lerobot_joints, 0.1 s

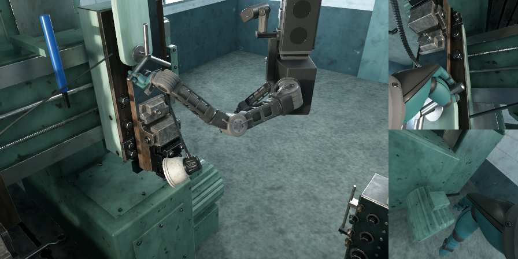R joints -37 52 -8 95 17 -16 35, 302 -454 999, 0 0 -100, 100 0 0, 96, tips 15 -12 123, 21 106 124, 4 106 125, -13 107 122. L joints 73 34 -12 63 -96 72 -7, 755 348 1772, 84 -39 37, -6 61 79, 5, tips 17 -36 123, 22 -56 124, 5 -57 125, -12 -61 121. Torso joints 742. Base. Camera 363 1672 2291, 8 -85 -51, -100 -7 -3
{"right_j1.pos": -37.5, "right_j2.pos": 51.7, "right_j3.pos": -7.7, "right_j4.pos": 95.5, "right_j5.pos": 17.3, "right_j6.pos": -15.7, "right_j7.pos": 35.2, "right_grip.pos": 100, "right_thumb_x.pos": 14.9, "right_thumb_y.pos": -12.0, "right_thumb_z.pos": 123.1, "right_index_x.pos": 21.1, "right_index_y.pos": 105.6, "right_index_z.pos": 124.2, "right_middle_x.pos": 3.9, "right_middle_y.pos": 106.3, "right_middle_z.pos": 125.3, "right_ring_x.pos": -12.6, "right_ring_y.pos": 106.7, "right_ring_z.pos": 121.6, "left_j1.pos": 73.1, "left_j2.pos": 33.9, "left_j3.pos": -11.9, "left_j4.pos": 63.0, "left_j5.pos": -96.1, "left_j6.pos": 71.9, "left_j7.pos": -6.6, "left_grip.pos": 6, "left_thumb_x.pos": 16.9, "left_thumb_y.pos": -36.3, "left_thumb_z.pos": 123.0, "left_index_x.pos": 22.5, "left_index_y.pos": -56.0, "left_index_z.pos": 124.3, "left_middle_x.pos": 4.6, "left_middle_y.pos": -57.3, "left_middle_z.pos": 124.5, "left_ring_x.pos": -12.1, "left_ring_y.pos": -61.1, "left_ring_z.pos": 121.1, "t1.pos": 741.6, "forward.pos": 0.0, "left.pos": 0.0, "turn_left.pos": 0.0}

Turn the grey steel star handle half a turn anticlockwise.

{"right_j1.pos": -37.7, "right_j2.pos": 51.7, "right_j3.pos": -7.6, "right_j4.pos": 95.5, "right_j5.pos": 17.3, "right_j6.pos": -15.6, "right_j7.pos": 35.2, "right_grip.pos": 100, "right_thumb_x.pos": 14.9, "right_thumb_y.pos": -12.0, "right_thumb_z.pos": 123.1, "right_index_x.pos": 21.1, "right_index_y.pos": 105.6, "right_index_z.pos": 124.3, "right_middle_x.pos": 3.9, "right_middle_y.pos": 106.3, "right_middle_z.pos": 125.3, "right_ring_x.pos": -12.6, "right_ring_y.pos": 106.7, "right_ring_z.pos": 121.6, "left_j1.pos": 69.2, "left_j2.pos": 34.3, "left_j3.pos": -10.1, "left_j4.pos": 67.2, "left_j5.pos": -94.1, "left_j6.pos": 71.9, "left_j7.pos": 3.2, "left_grip.pos": 1, "left_thumb_x.pos": 21.9, "left_thumb_y.pos": -67.0, "left_thumb_z.pos": 108.0, "left_index_x.pos": 19.8, "left_index_y.pos": -38.0, "left_index_z.pos": 115.4, "left_middle_x.pos": 5.0, "left_middle_y.pos": -50.0, "left_middle_z.pos": 120.4, "left_ring_x.pos": -11.6, "left_ring_y.pos": -54.3, "left_ring_z.pos": 118.5, "t1.pos": 741.6, "forward.pos": 0.0, "left.pos": 0.0, "turn_left.pos": 0.0}
